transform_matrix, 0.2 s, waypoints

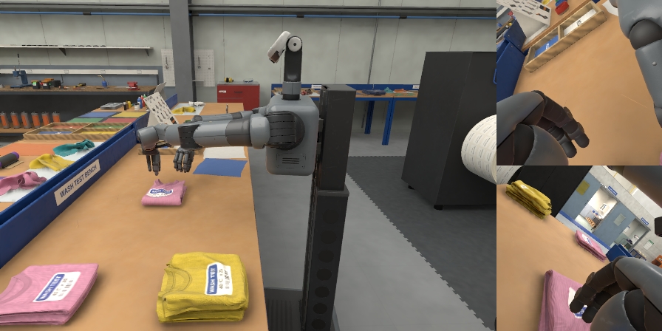R 516 -188 89, 4 34 -94, 13 93 34, 31, tips 17 23 123, 26 71 125, 6 71 124, -15 71 121. L 654 -173 82, -1 0 -100, -35 94 0, 31, tips 17 -23 124, 26 -71 125, 6 -70 125, -15 -71 121. Base. Camera 93 1118 606, 9 -93 -35, -99 -10 1
right matrix: -0.990 0.133 0.043 0.516 0.140 0.931 0.338 -0.188 0.005 0.341 -0.940 0.089; gripper: 0.031; thumb: 0.017 0.023 0.123; index: 0.026 0.071 0.125; middle: 0.006 0.071 0.124; ring: -0.015 0.071 0.121
left matrix: -0.938 -0.347 -0.006 0.654 -0.347 0.938 0.001 -0.173 0.005 0.003 -1.000 0.082; gripper: 0.031; thumb: 0.017 -0.023 0.124; index: 0.026 -0.071 0.125; middle: 0.006 -0.070 0.125; ring: -0.015 -0.071 0.121
base: 0.000 0.000 0.000

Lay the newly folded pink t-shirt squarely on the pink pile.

right matrix: -0.972 0.224 0.068 0.516 0.234 0.920 0.316 -0.188 0.009 0.323 -0.946 0.102; index: 0.025 0.071 0.125; ring: -0.015 0.070 0.121
left matrix: -0.942 -0.334 0.001 0.654 -0.334 0.942 0.000 -0.158 0.000 -0.001 -1.000 0.095; thumb: 0.017 -0.024 0.124; index: 0.026 -0.070 0.125; ring: -0.015 -0.070 0.121
base: 0.000 0.000 0.001
